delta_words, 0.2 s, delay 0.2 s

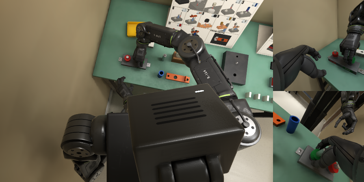R 29 951 316, 0 100 0, -27 0 -96, 37, tips 12 15 105, 20 64 105, 6 64 105, -8 34 55, -18 33 50. L -46 886 177, 17 82 55, 78 23 -58, 39, tips 12 -13 104, 20 -66 105, 5 -65 105, -9 -34 56, -18 -33 50. Base. Camera 1004, 0 99 15, 100 0 0

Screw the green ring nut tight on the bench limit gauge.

R near 1 tipaway 0 close 7t501506500i500496500m500495500r500500500l501500501 L right 0 tipaway 0 open 1t500501500l501500499 B500500500
